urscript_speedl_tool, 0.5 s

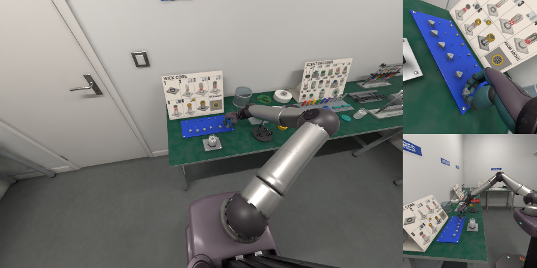R 188 713 638, 0 100 0, -68 0 73, 10, tips 15 34 124, 24 62 126, 6 56 125, -10 40 63, -21 39 57. Base. Head -9 52. Camera 1517, 0 79 62, 100 0 0

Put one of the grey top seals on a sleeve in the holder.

speedl(in_tool([0.000, 0.000, 0.000, 0.00, 0.00, 0.00]), a=5)
rq_move(235)
set_thumb([-0.002, -0.005, 0.003])
set_index([0.001, 0.003, 0.002])
set_middle([0.000, 0.000, 0.000])
set_ring([0.000, -0.001, -0.003])
set_little([-0.001, 0.000, -0.001])
set_base([0.000, 0.000, 0.000])
set_head([0.00, 0.00])
